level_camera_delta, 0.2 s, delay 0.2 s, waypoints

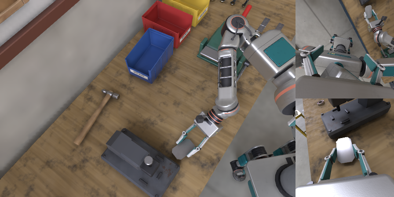R 82 1040 308, -62 65 -45, -59 0 81, 59. L 353 639 169, 0 100 1, -15 0 99, 144. Camera 1062, -7 88 47, 100 8 0

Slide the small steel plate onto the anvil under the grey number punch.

R478435497499499501490 L499499503500500500500
